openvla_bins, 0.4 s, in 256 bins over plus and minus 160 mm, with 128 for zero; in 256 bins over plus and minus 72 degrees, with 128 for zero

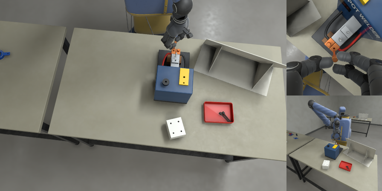R 156 -266 1138, 1 33 95, -82 55 -18, 2, tips 0 -14 159, 15 14 161, -15 7 159. Base. Camera 1192, -1 -32 -95

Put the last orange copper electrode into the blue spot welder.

129 134 147 128 128 128 0 128 128 128 128 128 128 128 128 128 128 128 128
